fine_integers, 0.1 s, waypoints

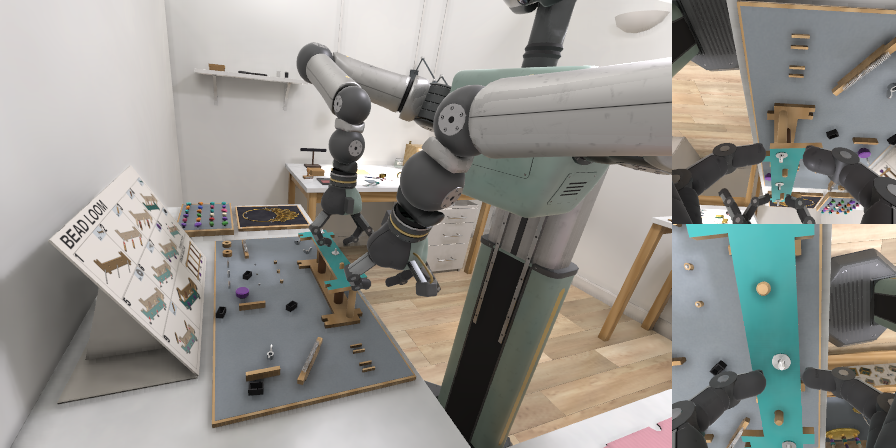R 393 -141 130, 0 0 -100, -99 12 0, 28, tips 0 -23 129, 23 103 129, 0 22 131, -23 101 131. L 423 77 158, -6 -40 -91, 99 -15 0, 28, tips 0 24 129, 23 -102 129, 0 -22 131, -23 -102 129. Camera 720 466 456, -43 -82 -37, -90 43 9
39276,-14069,13023,-20805,23526,28,2782,0,-2347,12892,2303,10295,12882,0,2205,13063,-2303,10052,13109,42348,7698,15804,21485,18466,-4548,2842,0,2418,12925,2303,-10233,12903,0,-2195,13085,-2303,-10232,12903

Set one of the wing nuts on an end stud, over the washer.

39279,-14836,15663,-20816,23538,39,2820,0,-2330,12895,2303,10278,12899,0,2237,13054,-2303,10265,12902,42338,7710,15810,21482,18466,-4547,2740,0,2426,12927,2303,-10177,12950,0,-2148,13076,-2303,-10176,12950
